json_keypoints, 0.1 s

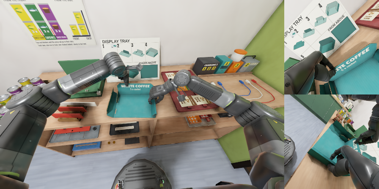R 453 -117 29, 7 3 -100, 10 99 3, 0, tips 15 40 123, 19 66 125, 7 45 63, -10 43 56, -22 41 51. L 565 47 94, -3 0 -100, -99 10 3, 0, tips 15 -39 124, 17 -50 125, 6 -45 62, -10 -43 56, -22 -42 51. Base. Head -5 44. Camera 106 -8 496, 67 -6 -74, -9 -100 1
{"right": {"points": [444.8, -120.3, 148.4, 451.9, -127.2, 28.4, 453.9, -106.8, 29.1], "thumb": [15.3, 39.9, 122.8], "index": [19.4, 66.1, 125.1], "middle": [6.8, 44.6, 63.3], "ring": [-9.9, 43.0, 55.7], "little": [-22.4, 41.4, 50.7]}, "left": {"points": [568.5, 47.6, 213.5, 555.3, 48.3, 93.8, 575.2, 46.4, 93.3], "thumb": [15.1, -39.2, 123.5], "index": [16.7, -50.4, 125.3], "middle": [6.5, -45.2, 62.3], "ring": [-10.0, -42.6, 55.8], "little": [-21.9, -41.7, 50.7]}, "base": [0.0, 0.0, 0.000], "head": [-0.086, 0.767]}

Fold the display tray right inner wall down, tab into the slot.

{"right": {"points": [445.0, -119.2, 144.8, 451.2, -126.6, 24.7, 453.2, -106.4, 25.3], "thumb": [19.3, 67.0, 109.8], "index": [20.0, 37.9, 112.6], "middle": [6.8, 44.7, 63.2], "ring": [-9.9, 43.2, 55.6], "little": [-22.1, 41.4, 50.7]}, "left": {"points": [568.7, 46.8, 204.8, 553.9, 48.1, 85.3, 573.8, 46.1, 84.5], "thumb": [19.1, -68.4, 108.6], "index": [23.8, -19.5, 107.7], "middle": [6.5, -44.4, 62.8], "ring": [-10.1, -42.8, 55.5], "little": [-21.5, -41.7, 50.7]}}
